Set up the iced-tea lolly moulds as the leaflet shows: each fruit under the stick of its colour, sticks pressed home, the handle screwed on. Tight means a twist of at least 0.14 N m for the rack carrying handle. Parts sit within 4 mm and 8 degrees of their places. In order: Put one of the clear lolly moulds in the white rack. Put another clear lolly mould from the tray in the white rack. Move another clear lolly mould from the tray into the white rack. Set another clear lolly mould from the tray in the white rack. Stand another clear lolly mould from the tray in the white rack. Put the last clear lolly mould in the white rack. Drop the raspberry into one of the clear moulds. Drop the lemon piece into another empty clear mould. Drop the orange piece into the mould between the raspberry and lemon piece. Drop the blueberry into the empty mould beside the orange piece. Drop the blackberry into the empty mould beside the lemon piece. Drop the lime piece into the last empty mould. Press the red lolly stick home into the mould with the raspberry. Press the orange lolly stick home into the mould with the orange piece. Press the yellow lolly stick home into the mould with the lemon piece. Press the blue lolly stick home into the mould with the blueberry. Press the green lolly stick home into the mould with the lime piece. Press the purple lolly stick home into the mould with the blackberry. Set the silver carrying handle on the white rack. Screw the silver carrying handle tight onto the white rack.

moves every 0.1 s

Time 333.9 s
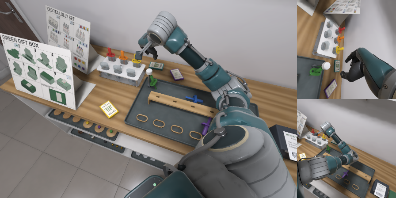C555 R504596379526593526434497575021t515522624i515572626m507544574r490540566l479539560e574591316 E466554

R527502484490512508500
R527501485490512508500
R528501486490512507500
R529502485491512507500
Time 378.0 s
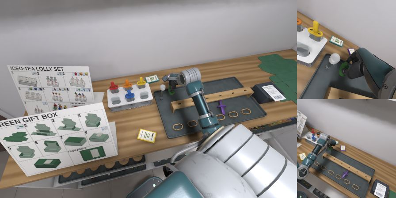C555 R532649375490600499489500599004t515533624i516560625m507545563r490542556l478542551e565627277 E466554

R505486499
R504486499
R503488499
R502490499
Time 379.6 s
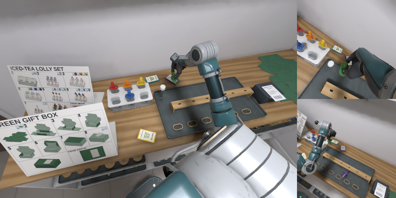C555 R530618371488599494471502596004t515533624i516560625m507545563r490542556l478542551e572617290 E466554

R472486489497483503500
R468492488497483503500
R467495488497483503500
R467495487497483503500
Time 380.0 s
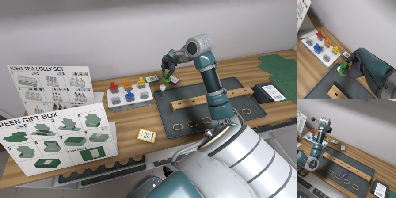C555 R518614367487598487448505586004t515533624i516560625m507545563r490542556l478542551e570615296 E466554

R467495487497483503500
R467496486496483503500
R466496487496483503500e483499515
R465496488497483503500e480499515
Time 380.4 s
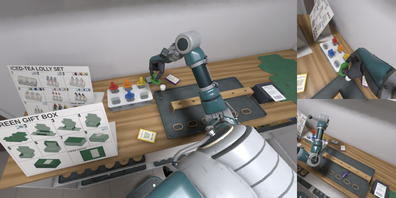C555 R504613361487597479429506570004t515533624i516560625m507545563r490542556l478542551e564614302 E466554

R464496489497482503500e483495516
R464497490497482503500e491489518
R466498493497483503500e489489518
R466500496497484503500
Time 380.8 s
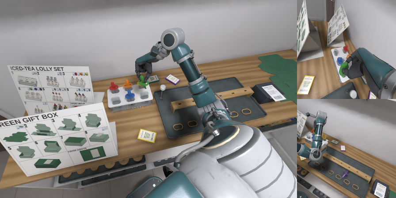C555 R490612358491595471413506549004t515533624i516560625m507545563r490542556l478542551e559611309 E466554

R464501498497483503500
R463502499497483503500
R463503499497483503500
R464503499497483503500
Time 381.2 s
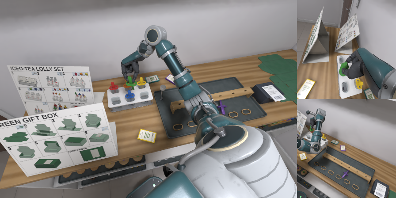C555 R475613358495593465404504526004t515533624i516560625m507545563r490542556l478542551e546608316 E466554

R465503499497483503500
R465503500498484503500t503518494r500501500
R465506499498484503500
R468510498497484503500
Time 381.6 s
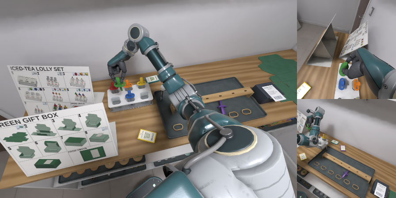C555 R461615358500592460400501502004t516533624i516560625m507545563r490543556l478542551e531604322 E466554

R473522497498486503500
R478531498499490502500
R486530498499494501500
R492523499500497501500
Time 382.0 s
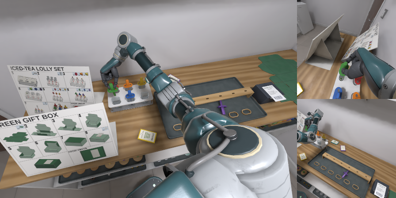C555 R452626357504590457401498485004t516533624i516560625m507545563r490543556l478542551e522603322 E466554

R497515500
R499510500
R499510499500500500500
R498513499
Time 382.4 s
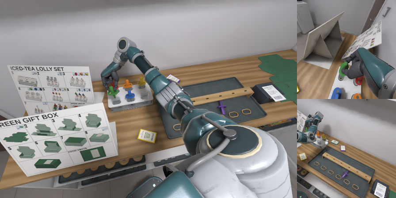C555 R451632358504591458401497484004t516533624i516560625m507545563r490543556l478542551e520603322 E466554

R499515499
R500514498
R501511498
R501507499
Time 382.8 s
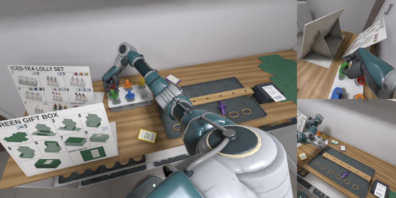C555 R451638358504590457401497484004t516533624i516560625m507545563r490543556l478542551e520605321 E466554

hold
hold
hold
R500501498
R500503499500499500500
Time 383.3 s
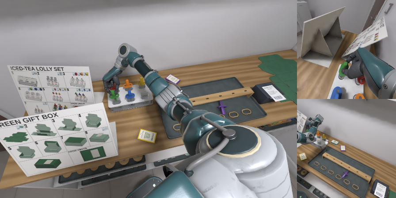C555 R451639358504591458401497484004t516533624i516560625m507545563r490543556l478542551e520605321 E466554

R501505499500498500500
R501506498
R501507498500498500500
R501507498
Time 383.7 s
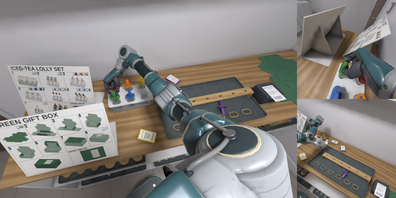C555 R451642358505590457402497482004t516533624i516560625m507545563r490543556l478542551e519604321 E466554

R500504499500499501500
R500503498500499501500
hold
hold
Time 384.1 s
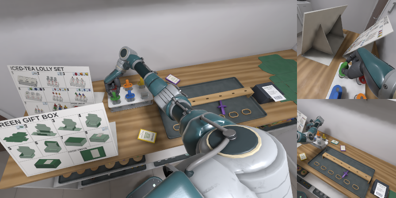C555 R451643358505590457402496480004t516533624i516560625m507545563r490543556l478542551e519604321 E466554

hold
R499500498
hold
R499501498
hold
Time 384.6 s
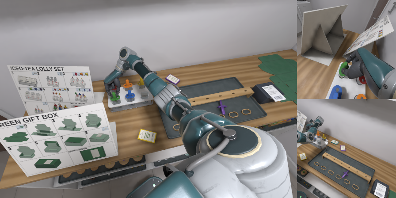C555 R451644358505590457402496480004t516533624i516560625m507545563r490543556l478542551e519604321 E466554

R500501499
R500502499
R499502498
R499502497
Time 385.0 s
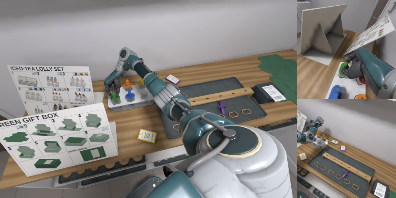C555 R451645359505590457402496480004t516533624i516560625m507545563r490543556l478542551e518604321 E466554

R500501497
hold
hold
R500500499
R500501499
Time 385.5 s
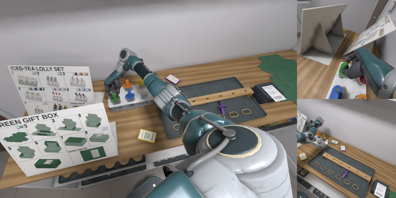C555 R451645358505590457402496480004t516533624i516560625m507545563r490543556l478542551e518605320 E466554

R500502498
R500502498
R500502498
R500502498
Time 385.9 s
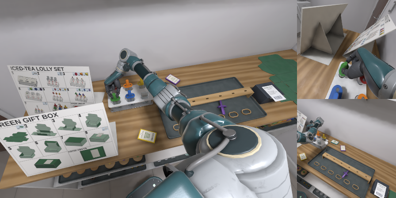C555 R451646359505590457402496480004t516533624i516560625m507545563r490543556l478542551e518605321 E466554

R501503498
R501504498
Rt501517495
R500505498
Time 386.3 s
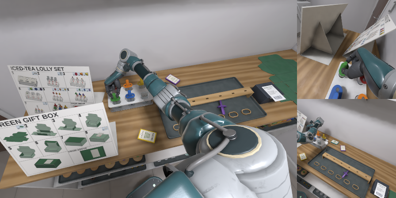C555 R451646359505590457402496480004t517534624i516560625m507545563r490543556l478542551e518605321 E466554

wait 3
R501504498
R501503498
R501501498
R501500498
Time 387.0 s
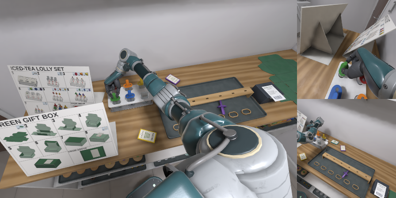C555 R451646359505590457402496480004t517533625i516560625m507545563r490543556l478542551e518604321 E466554

R501499497
R501498497
R501497497
R500496498
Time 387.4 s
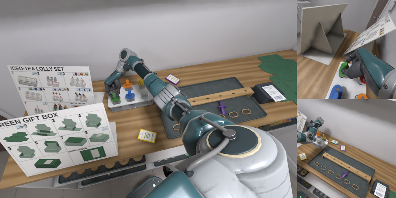C555 R451645358505590457402496480004t516533625i516560625m507545563r490543556l478542551e518605320 E466554

R500495498
R499496499
hold
hold
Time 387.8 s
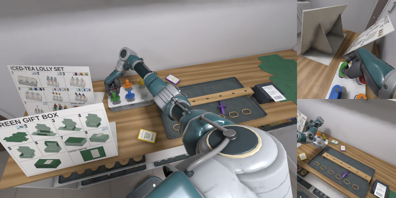C555 R451644359505590457402496480004t516533625i516560625m507545563r490543556l478542551e518604321 E466554

R500499498
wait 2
R501500498
R501501498
R500501498
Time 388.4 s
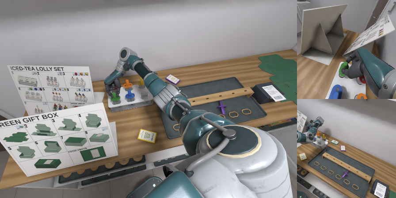C555 R451645359505590457402496480004t516533625i516560625m507545563r490543556l478542551e519605320 E466554

R499501498
R500502498
R500502498
R501502498
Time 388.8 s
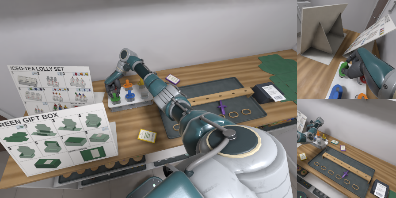C555 R451646358505590457402496480004t516533625i516560625m507545563r490543556l478542551e518605320 E466554

Rt501517494
hold
R500501498
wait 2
Rt500509497i501491497
Rt500500501i500499500
Rt500499500i500501500
Rt500499500i500501500
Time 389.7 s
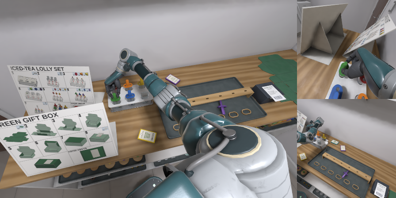C555 R451646359505590457402496480007t516532625i516562626m507545563r490543556l478542551e518605320 E466554

Rt500498499i500502499
Rt500497500i500502500
Rt500491500i500509500m500499504r500498503l500498503
Rr500497504
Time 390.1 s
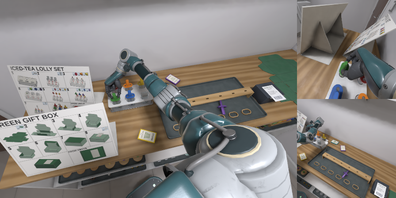C555 R451646358505590457402496480015t516526625i516568626m507544565r490542558l478541552e518605320 E466554

Rt499494500m500498507r500500505l501498506
Rm500500506r500500504l500500504
Rm500500506r500500502l500500502
Rm500501504r500500502l500500502
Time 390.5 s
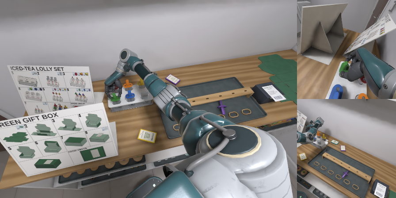C555 R451646358505590457402496480020t515522625i516572626m507543572r490541562l478540557e518605320 E466554

Rr500500502
hold
Rr500500502l501500501
hold
Rl500500501
R500493499r500499501l500499501
R500484499
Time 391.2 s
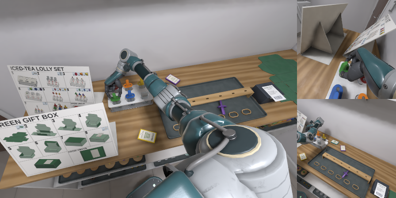C555 R451645358505590457402496480021t515522625i516572626m507544574r490541565l478539559e519605320 E466554

R501473500
R502466500
R507466501502505499500
R514473500503512499500
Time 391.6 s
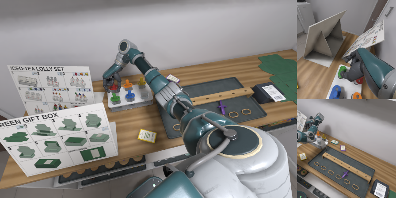C555 R453633359504591458402497483021t515522625i516572626m507544574r490540566l479539560e521603322 E466554

R521479500504517499500
R525482502505518499500
R525484503505518498500
R524486503505518498500
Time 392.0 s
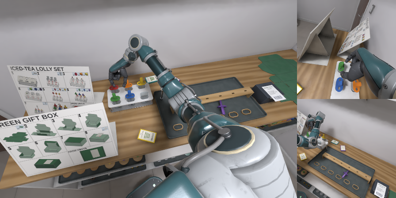C555 R462625361496594465400499508021t515522625i516572626m507544574r490540566l479539560e534608318 E466554

R524488503504518498500
R528491503503518499500
R531494503503518499500
R534497503502518499500
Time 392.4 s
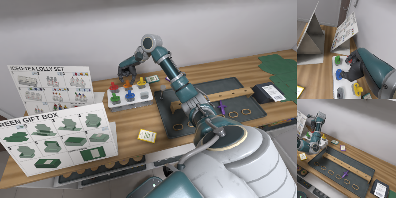C555 R473622363490595472406500534021t515522625i516572626m507544574r490540566l479539560e547611314 E466554

R535499503501519499500
R536500503501519499500
R536500502501518499500
R535499501501518499500
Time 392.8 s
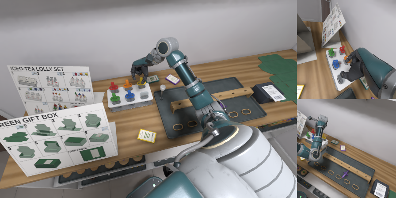C555 R488621365483596477418500558021t515522625i516572626m507544574r490540566l479539560e560613306 E466554

R534499500501519498500e522505481
R533498499501519499500e519505481
R534499500500518499500e518504480
R535500501500518499500
